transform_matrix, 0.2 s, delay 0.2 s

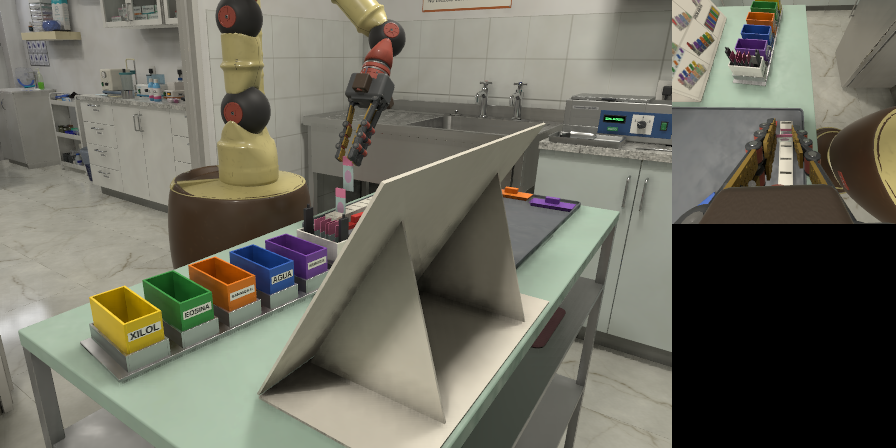R 363 -176 1025, -16 -54 -83, -96 28 0, 25. Base. Camera 654 -1190 1226, -28 90 -32, 95 30 0
matrix: -0.237 -0.959 -0.156 0.363 -0.795 0.284 -0.536 -0.176 0.558 -0.003 -0.830 1.025; gripper: 0.025
base: 0.000 0.000 0.000

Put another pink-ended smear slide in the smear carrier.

matrix: -0.001 -0.999 -0.040 0.366 -0.858 0.021 -0.513 -0.215 0.513 0.034 -0.857 1.055; gripper: 0.017
